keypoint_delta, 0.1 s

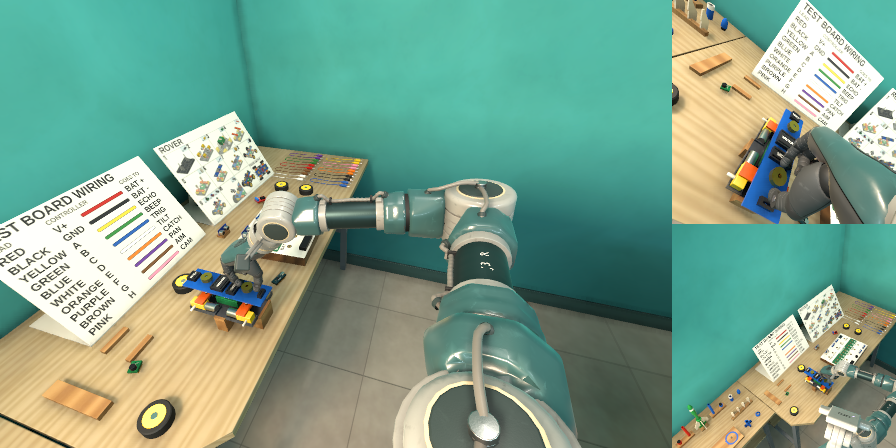R -199 497 442, 2 100 0, -95 2 33, 19, tips 15 23 124, 15 70 125, 7 45 70, -10 40 62, -21 39 57. Base. Head -53 37. Camera 1379, 0 60 80, 100 0 0

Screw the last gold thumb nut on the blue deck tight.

R500499500500501514496500488t500500500i500500500m500500502r500500503l500500501 B500500500 E501500
